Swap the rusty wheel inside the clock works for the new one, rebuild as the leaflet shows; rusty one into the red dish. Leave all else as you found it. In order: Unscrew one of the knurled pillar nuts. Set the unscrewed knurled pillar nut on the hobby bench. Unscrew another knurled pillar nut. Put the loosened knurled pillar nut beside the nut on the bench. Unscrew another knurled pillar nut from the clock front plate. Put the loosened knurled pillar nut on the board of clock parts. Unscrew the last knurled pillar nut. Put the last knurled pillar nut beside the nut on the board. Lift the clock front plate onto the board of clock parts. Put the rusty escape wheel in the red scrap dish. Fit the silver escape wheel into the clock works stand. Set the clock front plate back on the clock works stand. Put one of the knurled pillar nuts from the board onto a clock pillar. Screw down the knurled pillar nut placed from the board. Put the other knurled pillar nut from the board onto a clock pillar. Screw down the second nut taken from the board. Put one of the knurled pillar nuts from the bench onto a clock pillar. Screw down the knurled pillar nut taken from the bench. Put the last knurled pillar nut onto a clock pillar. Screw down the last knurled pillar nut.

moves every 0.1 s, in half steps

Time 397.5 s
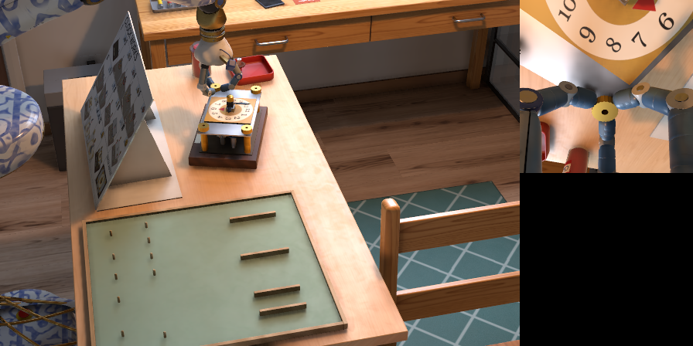C536 R467773709500600500401500510021t500481632i515508632m484510633e409678661

R500500500500620500500t500509495i489494492m512492491
R500498500500620500500m511492492
R501498498500620500500i490494493
R501498498500620500500t500507496
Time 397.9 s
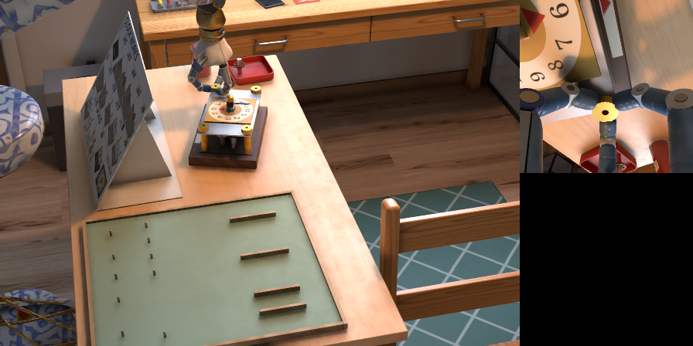C536 R467773709500600500446500584019t500482632i514508631m485511632e407676666

R501498498500620500500
R501498498500620500500
R501498498502620501500
R501498498502618501500
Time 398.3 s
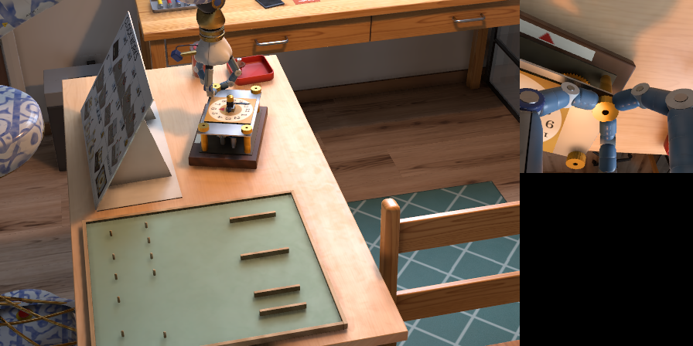C536 R467773709501600501533499595018t500482632i514508632m485511632e405675671

R501498498499620502500
R500498497499620502500
R500498497500620500500
R500498497500618500500
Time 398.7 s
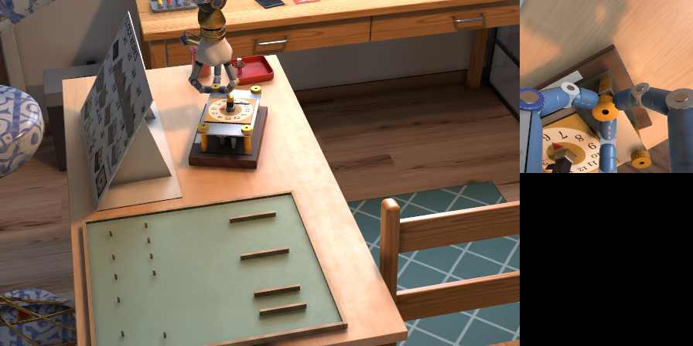C536 R468773709500600500595500532018t500482632i514508632m486510632e402675676

R497498497500618500500
R497500497500618500500
R498500499500620500500
R498498499500620500500
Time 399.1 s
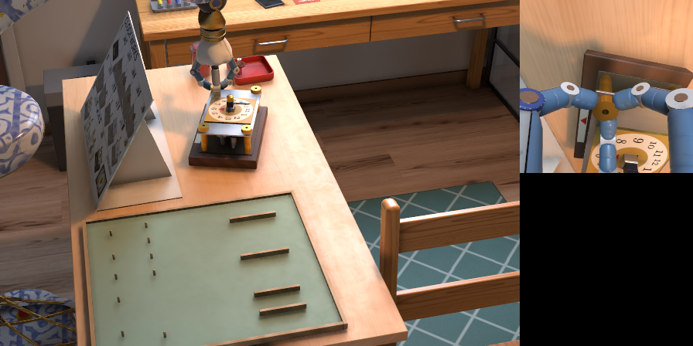C536 R468773709500600500585500447018t500482632i514508632m486510632e400675681

R497498500500620500500
R496498499500620500500
R497498500500618500500t500508495i490495493m509491493
R497498500500618500500
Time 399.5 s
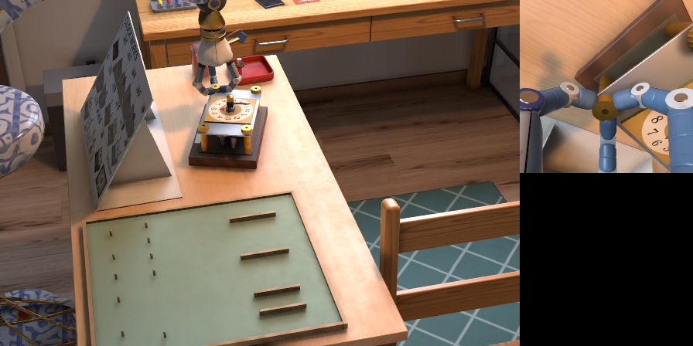C536 R467773709500600500511500401018t500482632i514508632m486510632e397676685

R497498500500618500500
R497498500499618502500
R497498500499612502500
R499500502500570500500
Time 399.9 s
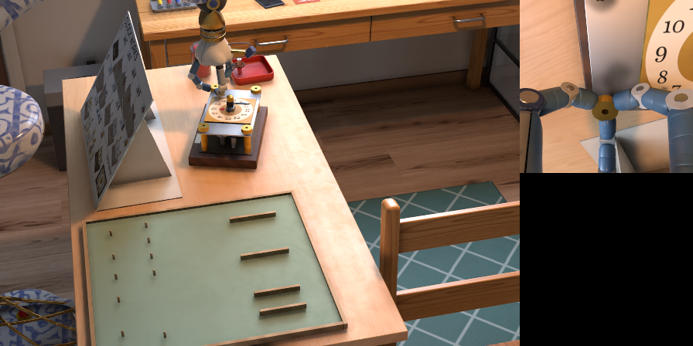C536 R467773709499600500431500428018t500482632i514508632m486510632e395678690

hold
R499498502500504500500
hold
hold
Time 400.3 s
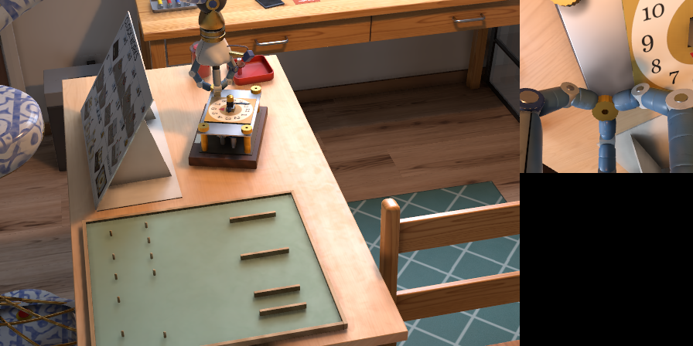C536 R467773709500600501423500437018t500482632i514508632m486510632e395679690

R500498500500496500500t500506497i493496496m507493495
R500498500500486500500t500502499i497499499m503498499
R500498500500446500500t500499500i501500500m500501500
R500498500500404500500t500499500i501500500m499501500
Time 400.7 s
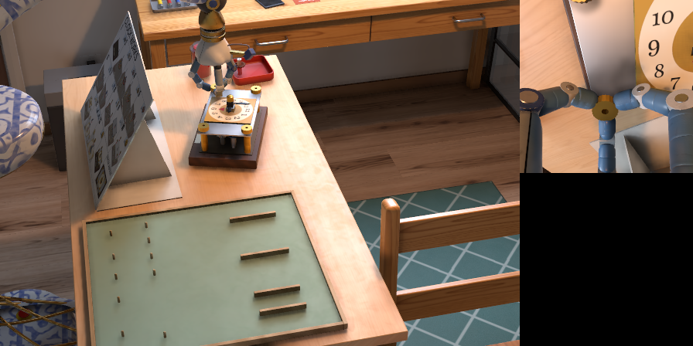C536 R467773709499600500435500424020t500481632i514509632m485510633e395678689

R500498500500386500500t500498499i502500499m499501499
R500498500500380500500t500498499i502500499m498501499
R500496500501380498500t500495500i505502500m496502500
R500498500501382498500t500495500i506503500m496502500
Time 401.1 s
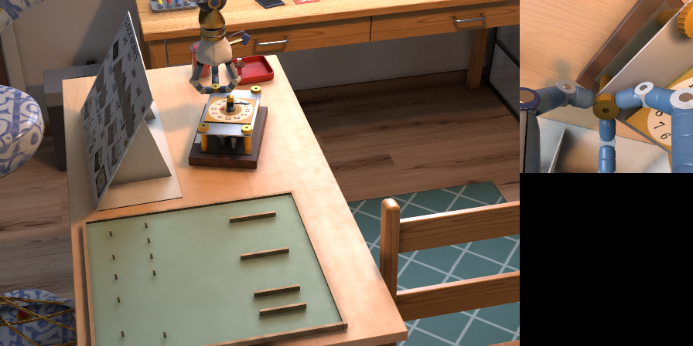C536 R467772709500600500517500402026t500478632i517510632m483511632e398676685

R500498497500380500500t500497501i504502501
R500498500500382500500m498500500
R500500500500382500500
R500500500500380500500
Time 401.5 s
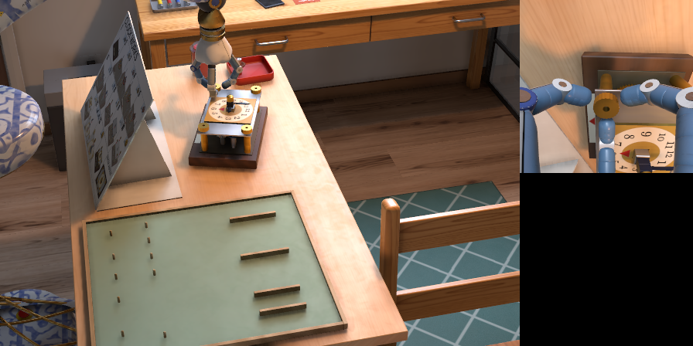C536 R467772709500600500588500452033t500475633i521512633m480512632e400675680

R500500500500382500500
R500498500500382500500
R500498500500382500500
R500500500500380500500
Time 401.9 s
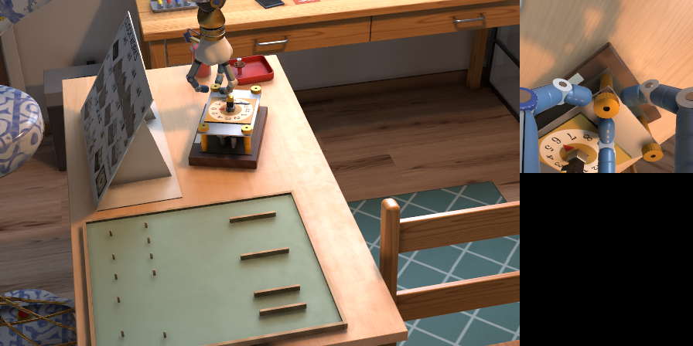C536 R468772709500600500592500539033t500475633i521512633m479512632e402674675

R498500499500382500500
R498500499500382500500
R500500500500380500500
R500500500500382500500
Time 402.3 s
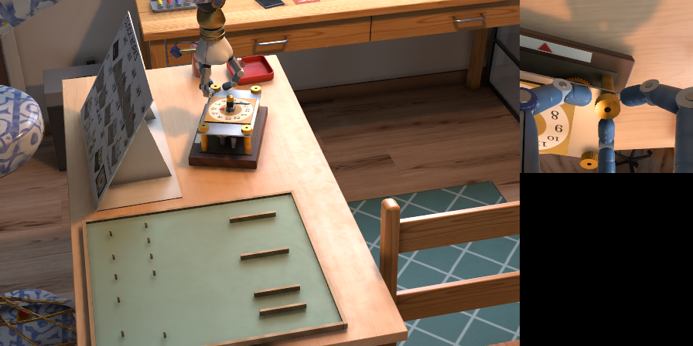C536 R468772709500600500527499596033t500475633i521512633m479512632e405675670

R500498500500382500500
R500498500500380500500
R500500500500382500500
R500500500500380500500
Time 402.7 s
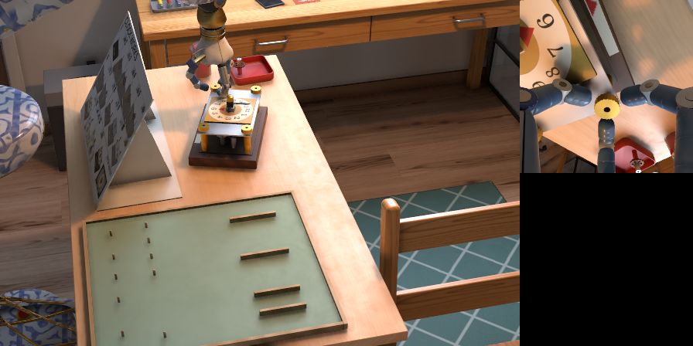C536 R468772709500600501442500582033t500475633i521512633m479512632e407676665

R500500500500380500500
R500502500500382500500
R498504499500382500500
R497504500501388498500
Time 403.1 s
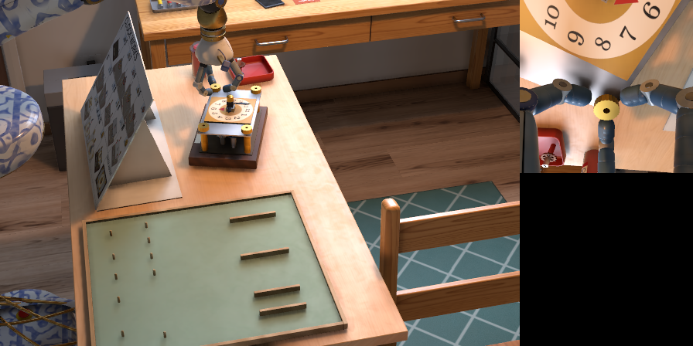C536 R467773709499600500400499505033t500475633i521512633m479512632e410679661

R499502502501432498500
R500500500500476500500
hold
R500500500
